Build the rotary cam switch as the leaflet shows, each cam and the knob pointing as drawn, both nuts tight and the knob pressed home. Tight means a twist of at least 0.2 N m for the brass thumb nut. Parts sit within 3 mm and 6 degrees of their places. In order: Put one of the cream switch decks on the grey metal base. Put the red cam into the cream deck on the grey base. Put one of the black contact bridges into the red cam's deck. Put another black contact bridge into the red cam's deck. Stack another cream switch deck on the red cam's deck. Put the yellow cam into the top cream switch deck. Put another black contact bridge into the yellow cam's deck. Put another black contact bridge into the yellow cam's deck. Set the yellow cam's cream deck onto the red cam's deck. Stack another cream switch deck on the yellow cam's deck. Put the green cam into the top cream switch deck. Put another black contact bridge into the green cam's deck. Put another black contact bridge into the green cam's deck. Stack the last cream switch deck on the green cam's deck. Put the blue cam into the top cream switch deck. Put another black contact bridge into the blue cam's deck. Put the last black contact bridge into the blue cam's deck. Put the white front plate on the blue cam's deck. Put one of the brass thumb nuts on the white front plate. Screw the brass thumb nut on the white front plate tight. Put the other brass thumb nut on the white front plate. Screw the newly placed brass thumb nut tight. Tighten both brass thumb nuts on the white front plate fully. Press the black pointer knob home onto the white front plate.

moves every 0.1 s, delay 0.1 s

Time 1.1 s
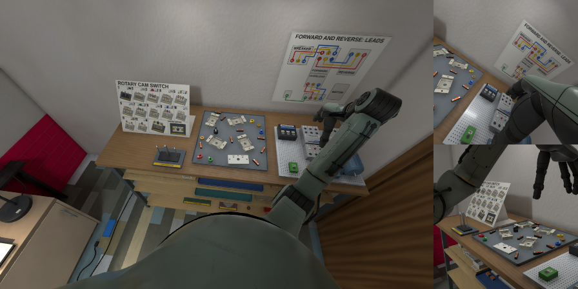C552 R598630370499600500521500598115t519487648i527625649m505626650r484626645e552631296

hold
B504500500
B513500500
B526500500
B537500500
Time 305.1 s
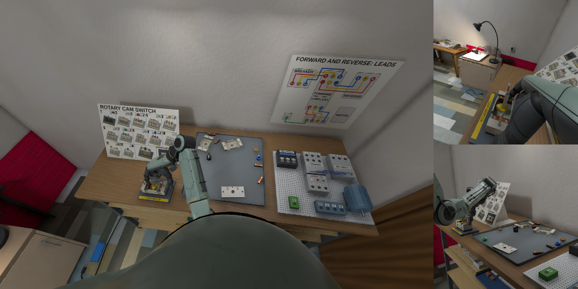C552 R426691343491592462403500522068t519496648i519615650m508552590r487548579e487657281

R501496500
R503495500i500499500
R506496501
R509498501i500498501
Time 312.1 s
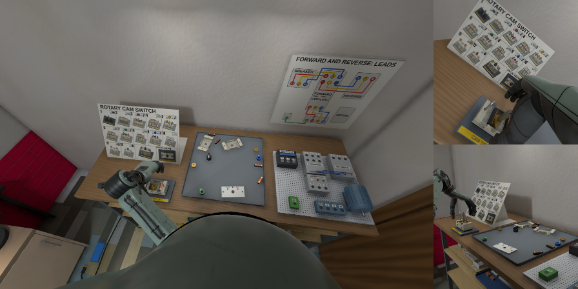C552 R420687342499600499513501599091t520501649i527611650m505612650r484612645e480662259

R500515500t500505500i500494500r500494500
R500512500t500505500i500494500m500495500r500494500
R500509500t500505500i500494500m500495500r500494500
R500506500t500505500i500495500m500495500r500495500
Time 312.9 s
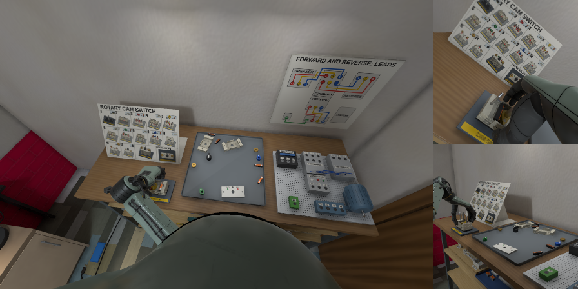C552 R420694342499600500513501599069t520512649i527599650m505600650r484600645e482662258

Rt500505500i500496500m500495500r500496500
Rt500503500m500495500
Rt500504500i500497500m499500500
Rt499500500i500499500m500499500
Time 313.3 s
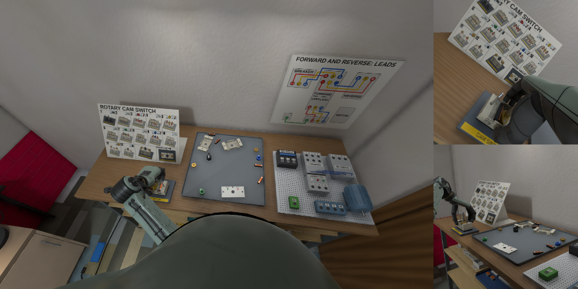C552 R420694342499600500513501599061t520516649i527595650m505596650r484597645e482662258

Rt500502500i500499500m500499500
Rt500506500i500496500m500497500r500494500
Rt500502500i500497500r500497500
Rt500504500i500499500m500495500r500495500
Rt500502500i500499500m500499500r500496500
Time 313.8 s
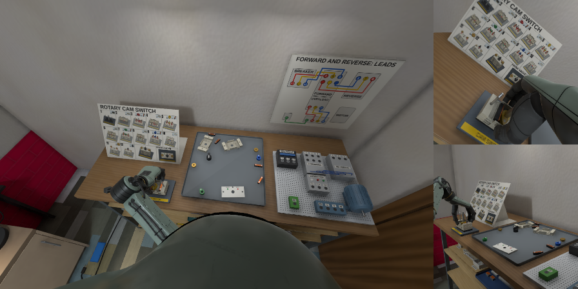C552 R420694342499600500513501599054t520520649i527593650m505594650r484592645e482662258

Rt500509499i500496500m500499500
Rt501514498i500492499m500498499
Rt501515498i500492499m500496499
Rt501515498i500490499m500494499r500499500
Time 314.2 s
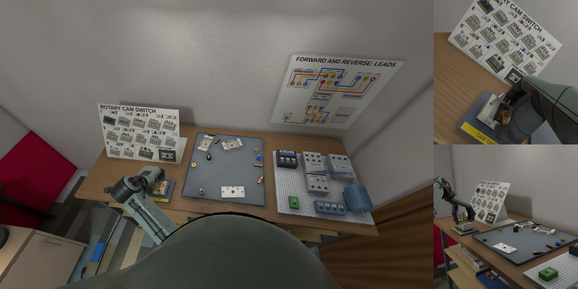C552 R420694342499600500513500599052t520522649i527592650m505593650r484588645e482662258

Rr500498500
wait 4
R500499500
R500498500
R500496500
R500495500
R500494500t501514498i500491499m500496499
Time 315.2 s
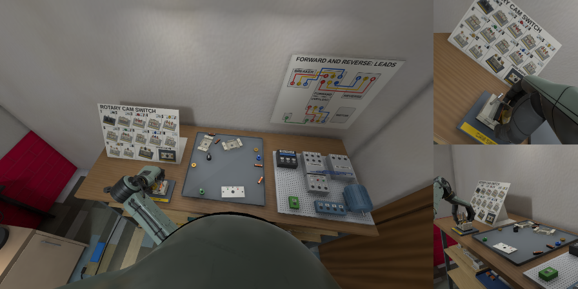C552 R420693342499600500513501599051t520522649i527592650m505592650r484587645e482662258

R500493500t501513498
R500494500
R500496500i500492499
hold
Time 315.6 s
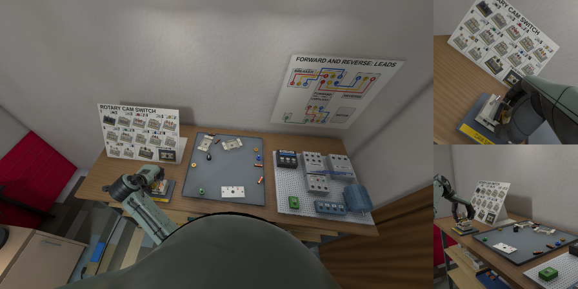C552 R420691342499600500513500599051t520522649i527592650m505592650r484587645e481662258

hold
hold
R500496500
R500491500
R500487500
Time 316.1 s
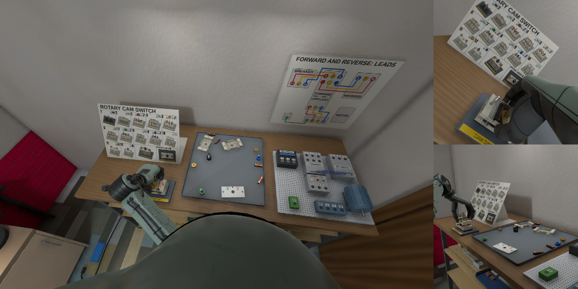C552 R420690342499600500513501599051t520522649i527592650m505592650r484587645e481662258

R500485500
R500484500
R500484500
R500485500
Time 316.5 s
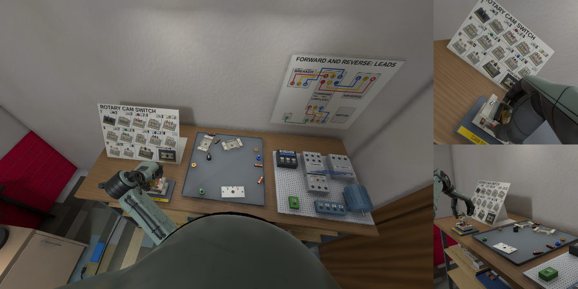C552 R420684342499600500513500599051t520522649i527592650m505592650r484587645e479661260

R500485500
R500484500
R500484500500500500500
R500485500
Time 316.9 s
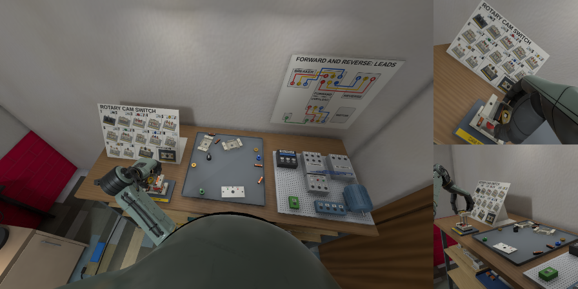C552 R420676342499600500513500599051t520522649i527592650m505592650r484587645e476660262

R502486500
R507490502500501500500
R513495505500502500500
R521498507500503500500
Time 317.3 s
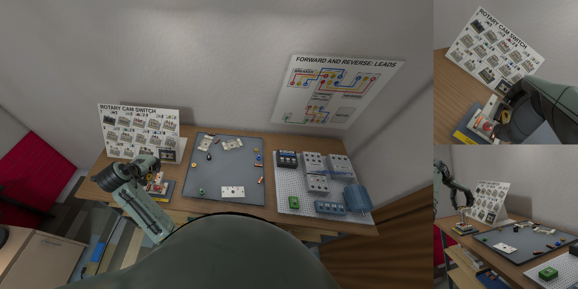C552 R421671343498600500513500599051t520522649i527592650m505592650r484587645e476660264

R527500508500504500500
R531501509500505500500
R534500511500505499500
R536500512500505499500
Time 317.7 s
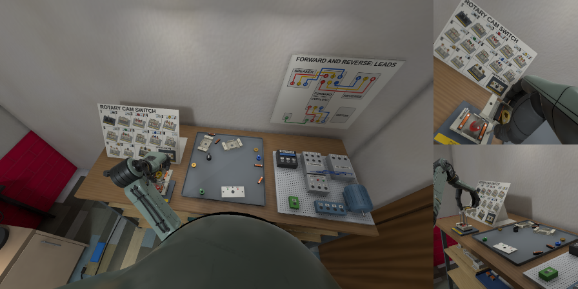C552 R432671346498600500519500598051t520522649i527592650m505592650r484587645e480661263

R536501511500506499500
R535504511500506500500
R534509510500506500500
R534513510501506499500
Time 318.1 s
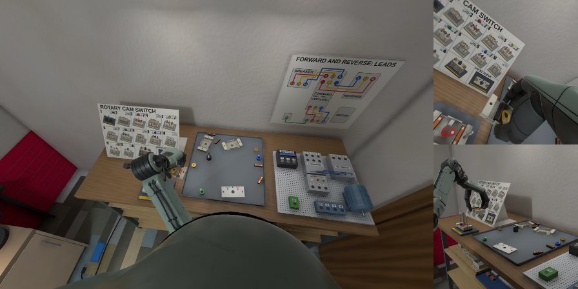C552 R450673352498600499528501596051t520522649i527592650m505592650r484587645e486662261

R533515511501506499500
R532516510500506499500
R532517510500506499500
R532517510501506500500
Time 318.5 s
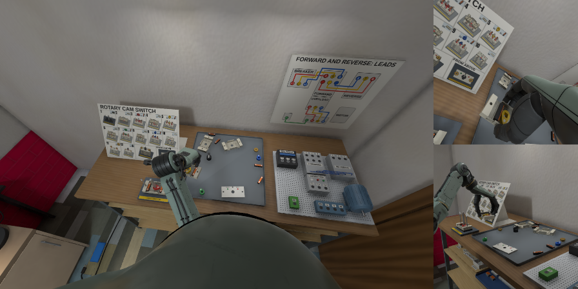C552 R463679356499600500536501593051t520522649i527592650m505592650r484587645e490663259

R532517510501506500500
R533516510501506499500
R532516510500506499500
R531516510500505500500
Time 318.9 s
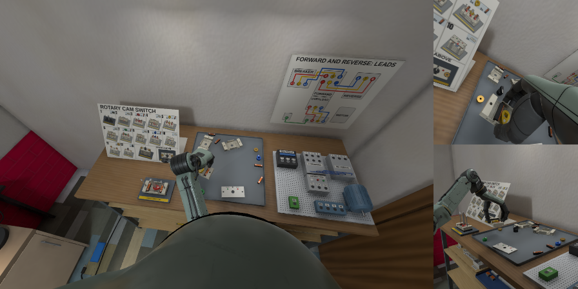C552 R478686360498600500544501590051t520522649i527592650m505592650r484587645e493663257

R530516510501505499500
R526514508501505499500
R522512506501504499500
R517511505
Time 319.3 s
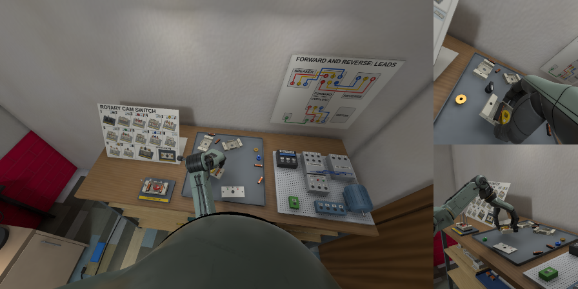C552 R492694365498600500552501586051t520522649i527592650m505592650r484587645e495664256

R512511504500501500500
R510511503500501500500
R509510503
R507509502
